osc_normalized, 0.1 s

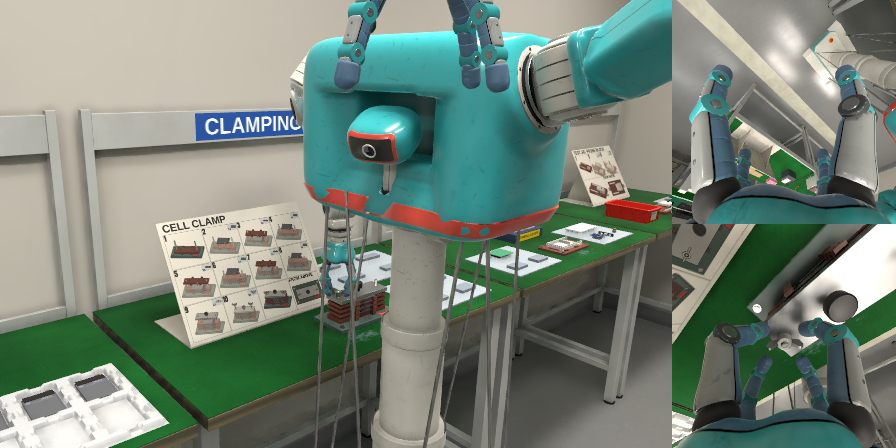R -126 -353 97, 0 0 -100, -4 100 0, 46, tips 0 -30 123, 30 0 124, 0 30 123, -29 0 123. L 427 335 615, 0 0 -100, 0 -100 0, 126, tips 0 73 123, 73 0 123, 0 -73 123, -73 0 123. Base. Camera 778 636 614, -65 -72 -25, -75 67 2

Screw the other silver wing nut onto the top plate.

[0.000, 0.000, 0.012, 0.000, 0.001, 0.125, 0.27, 0.000, 0.000, 0.000, 0.000, 0.000, 0.000, 0.000, 0.000, 0.000, 0.000, 0.000, 0.000, 0.000, 0.000, 0.000, 0.000, 0.000, 0.000, -1.00, 0.000, 0.000, 0.000, 0.000, 0.000, 0.000, 0.000, 0.000, 0.000, 0.000, 0.000, 0.000, 0.000, 0.000, 0.000]
